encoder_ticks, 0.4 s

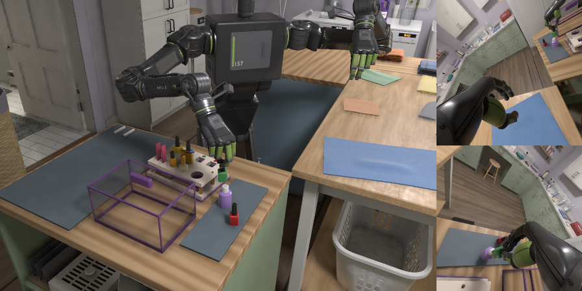R joints 64 51 -55 97 64 -69 18, 563 -242 163, 1 -1 -100, 93 37 1, 5, tips 15 35 124, 24 56 125, 7 56 126, -11 43 56, -22 42 51. L joints 77 68 -41 125 89 -91 29, 400 250 324, 1 0 -100, -91 42 -1, 32, tips 15 -23 124, 24 -70 125, 7 -70 125, -10 -41 66, -21 -39 60. Torso joints 472. Base. Camera 1366 -479 698, -83 23 -50, 26 96 1
2775,2634,1419,3154,2775,1258,2247,5,15,35,124,24,56,125,7,56,126,-11,43,56,-22,42,51,2928,2825,1580,3468,3056,1018,2377,32,15,-23,124,24,-70,125,7,-70,125,-10,-41,66,-21,-39,60,472,0,0,2048

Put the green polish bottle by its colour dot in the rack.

2731,2703,1440,3270,2894,1280,2108,0,15,45,122,23,52,123,6,50,123,-11,43,56,-22,42,51,2928,2825,1580,3468,3055,1017,2377,32,15,-23,124,24,-70,125,7,-70,125,-10,-41,66,-21,-39,60,472,0,0,2048
